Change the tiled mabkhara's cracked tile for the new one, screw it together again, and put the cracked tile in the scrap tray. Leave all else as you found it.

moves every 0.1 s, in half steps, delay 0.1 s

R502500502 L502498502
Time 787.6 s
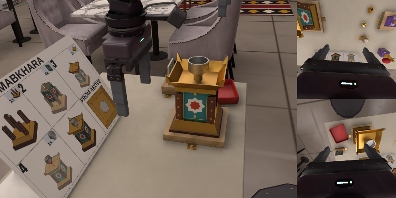C532 R549552447500600500468500405110e624472483 L489568366500600500468500405110e554492327

R500500498500504500500
R495500492500510500500
R491500487500518500500
R487500483500524500496
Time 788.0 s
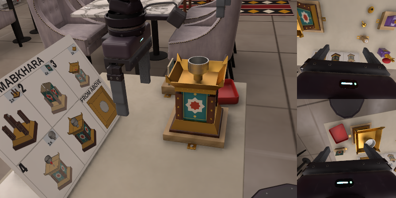C532 R548552446500600500463500407110e623472483 L489568366500600500468500405110e554492327

R487502481500526502500
R487504481500526502494
R486504479498526500500
R487504481498528500500
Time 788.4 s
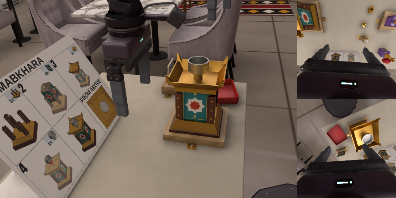C532 R544553440500600500443500418104e616473481 L489568366500600500468500405110e554492327

R485506483500528500500
R487506483500526500497
R487506483500526500500 L504498500
R489508483500526502500
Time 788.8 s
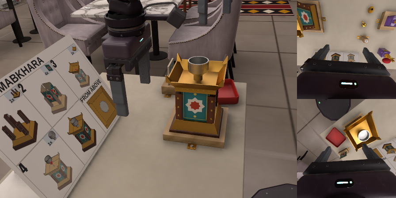C532 R540554436500600500427500432101e610474478 L489568366500600500468500405110e554492327

R489510483500526502500
R489510485500528500495
R489510485500528500500
R489510485500526500500
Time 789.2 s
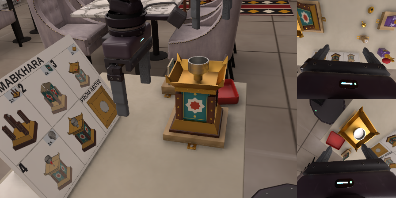C532 R537557432500600500414500449096e605476477 L489568366500600500468500405110e554492327

R489510487500526500500
R489512487498526502496
R491512487498526502500
R491512487500528500497
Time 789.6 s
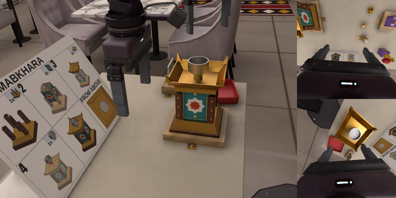C532 R534559429500600500406500467092e600478476 L489568366500600500468500405110e554492327

R491512487500528500500
R491512487500526500500
R491514489500526500500
R493514488500526500495
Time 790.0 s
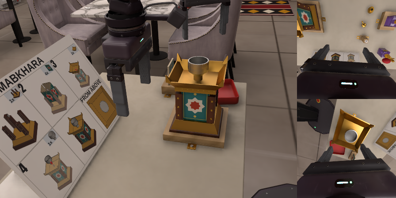C532 R531562426500600500401500488089e595481473 L489568366500600500468500405110e554492327

R493514488500526502500
R493516490500528502497
R493520490500528500500
R493522490500526500497
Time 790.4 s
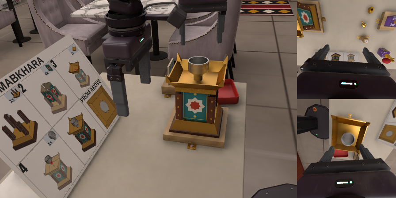C532 R529566424500600500400500506081e591483473 L489568366500600500468500405110e554492327

R495520492500524500500
R498518494498522500500
R498514496498518502500
R500510498500512502500
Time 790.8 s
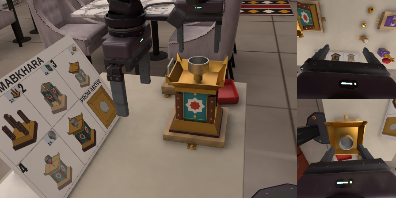C532 R528571421500600500403500526078e586487473 L489568366500600500468500405110e554492327

R502506498500508500500
R504502500500502500503
R502498502500500500500
R502498502
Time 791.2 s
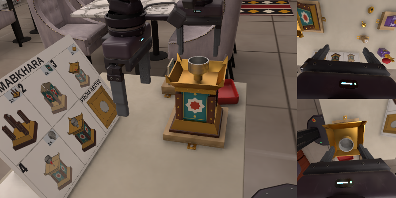C532 R527572421500600500404500529078e586488472 L489568366500600500468500405110e554492327

hold
R504500502500500500503
R504498502500500500496
hold
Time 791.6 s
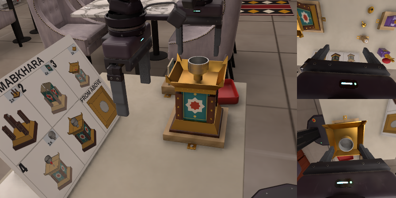C532 R527572421500600500404500529081e586488472 L489568366500600500468500405110e554492327

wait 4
R504498502
hold
R504498502
hold
hold
R502506502
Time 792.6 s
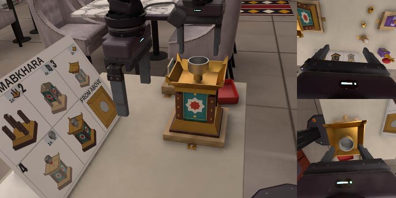C532 R528571421500600500404500529077e586487472 L489568366500600500468500405110e554492327

R502512500500500500503
R502520500
R502526500500498502497
R502526500
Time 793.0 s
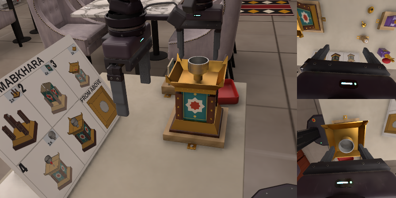C532 R528575421500600500404500529077e585489473 L489568366500600500468500405110e554492327

R504524500498500500495
R504526500
R502526502
R502524502
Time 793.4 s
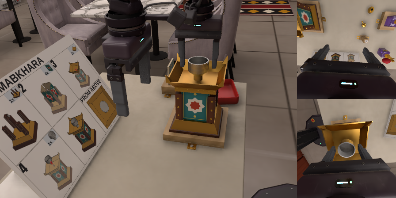C532 R528581421500600499404500528072e582491474 L489568366500600500468500405110e554492327

R502518502500500500496
R502514500
R502510500
hold
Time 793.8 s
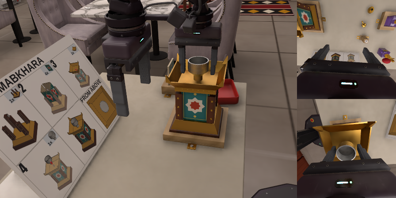C532 R527585421500600500404500528068e580493474 L489568366500600500468500405110e554492327

hold
hold
R504498502500500502495
R504498504500500502490
R504498504
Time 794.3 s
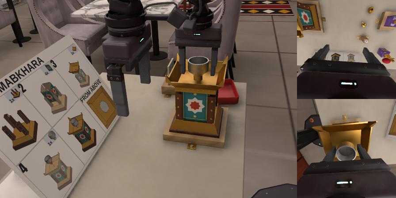C532 R528585421499600500404500528067e580493475 L489568366500600500468500405110e554492327

hold
R504500502
hold
R504498502
R504498502500502500500
hold
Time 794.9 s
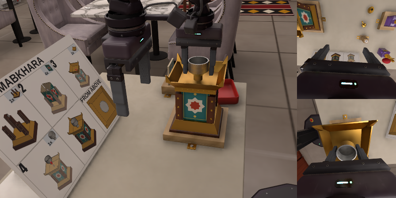C532 R528585421499600500404500528058e580493475 L489568366500600500468500405110e554492327

hold
R502498500500500500493
hold
hold
hold
